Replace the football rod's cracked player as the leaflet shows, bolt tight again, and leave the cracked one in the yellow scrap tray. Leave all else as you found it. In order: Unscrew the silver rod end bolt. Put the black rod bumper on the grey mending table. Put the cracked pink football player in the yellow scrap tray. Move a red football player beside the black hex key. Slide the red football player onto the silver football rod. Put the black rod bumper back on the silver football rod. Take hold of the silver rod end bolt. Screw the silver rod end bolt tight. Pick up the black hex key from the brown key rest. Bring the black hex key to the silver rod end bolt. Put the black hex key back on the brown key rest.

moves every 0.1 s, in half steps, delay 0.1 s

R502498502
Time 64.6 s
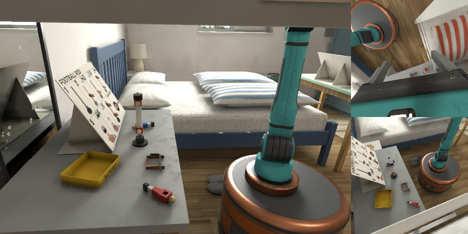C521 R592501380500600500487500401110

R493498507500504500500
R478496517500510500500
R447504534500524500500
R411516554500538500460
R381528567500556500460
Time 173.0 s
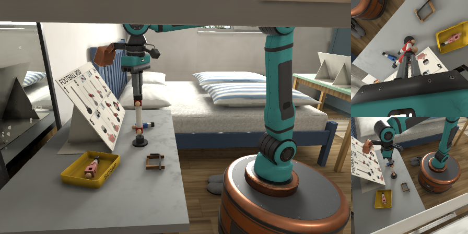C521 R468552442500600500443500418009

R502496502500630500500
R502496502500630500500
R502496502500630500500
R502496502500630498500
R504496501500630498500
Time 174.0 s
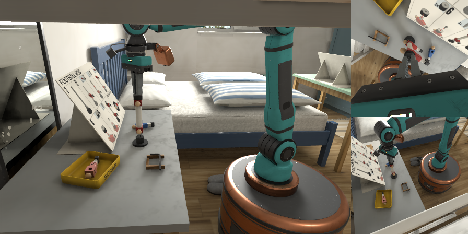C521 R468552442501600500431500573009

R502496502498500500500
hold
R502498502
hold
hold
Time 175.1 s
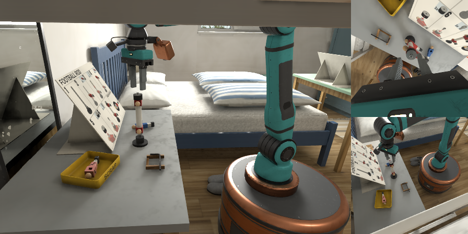C521 R470546439498600502419497558038

R531520455514394512500
R530538455518386511500
R528544459520384509500
R527544464520384509500
R525544468522384509500
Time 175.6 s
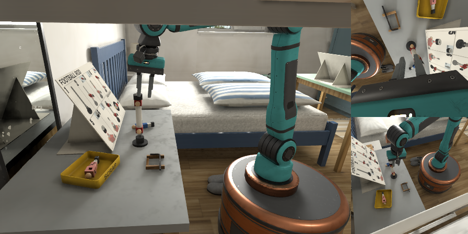C521 R476553430486599508404488476024

R526542470524384509500
R524542472526386508500
R524542472528386508500
R522544472529386506500
R524542472531386505500
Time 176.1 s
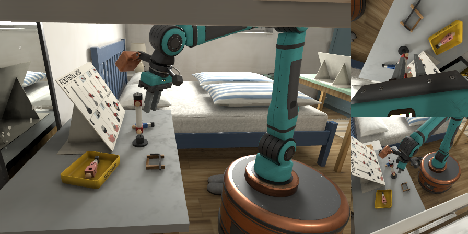C521 R481563423473596509460497409024

R524542472533386507500
R524542474535388507500
R525544476537388506500
R526546474537388506500
R528548473539390506500
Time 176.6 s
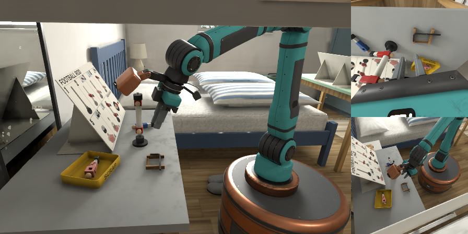C521 R486574417461592507543525413024

R530548471540390508500
R532550471542392508500
R532552469540398508500
R530552469538408508500
R522546474529428508500
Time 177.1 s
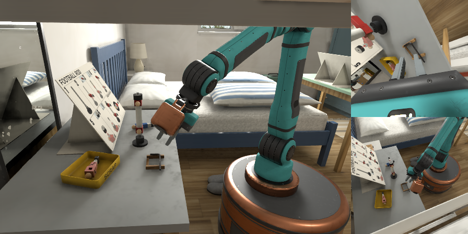C521 R492586410452588499586547481024

R513538482521448505500
R502526490510472502500
R495518497
R496508499
R498504500
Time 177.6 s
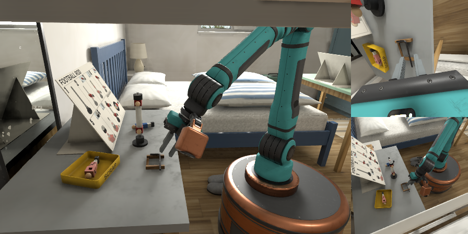C521 R493592407450586496586550507024

hold
hold
hold
R494508499500500500488
R486520498
R479530497
